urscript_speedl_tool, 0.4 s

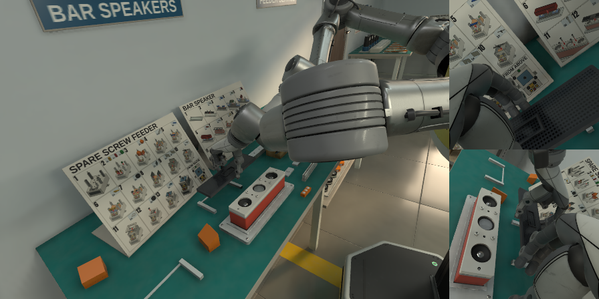R 136 384 738, 0 100 0, -89 0 -46, 34, tips 14 26 134, 26 75 136, 7 75 135, -11 43 72. L -34 442 645, -1 100 1, 77 1 -63, 55, tips 13 -15 134, 26 -86 135, 7 -86 135, -11 -46 60. Base. Camera 565, -5 49 87, 99 11 0

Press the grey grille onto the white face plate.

speedl(in_tool([0.000, 0.000, 0.000, 0.00, 0.00, 0.00]), a=5) # right
rq_move(172) # right
set_thumb([0.000, 0.000, 0.000]) # right
set_index([0.000, 0.000, 0.000]) # right
set_middle([0.000, 0.000, 0.000]) # right
set_ring([0.000, 0.000, 0.000]) # right
speedl(in_tool([0.032, 0.124, -0.004, -0.01, -0.02, 0.00]), a=5) # left
rq_move(155) # left
set_thumb([0.000, 0.000, 0.000]) # left
set_index([0.000, 0.000, 0.000]) # left
set_middle([0.000, 0.000, 0.000]) # left
set_ring([0.000, 0.000, 0.000]) # left
set_base([0.000, 0.000, 0.000])
